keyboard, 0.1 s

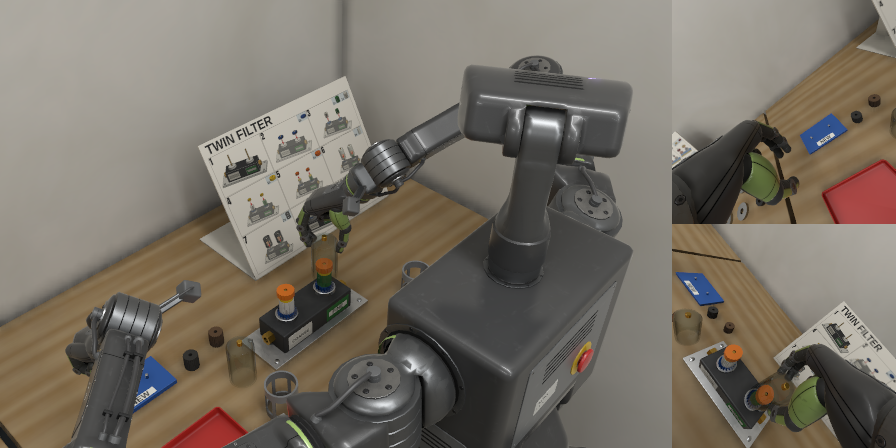R -17 868 1036, 0 100 0, -91 0 41, 42, tips 15 17 124, 24 75 125, 7 74 125, -10 42 56, -22 42 51. L -312 839 696, 0 100 0, 72 0 -69, 35, tips 15 -22 124, 24 -72 125, 7 -72 126, -10 -40 66, -21 -39 60. Base. Camera 1862, 0 62 78, 100 -1 0

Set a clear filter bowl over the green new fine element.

R> f9 x15
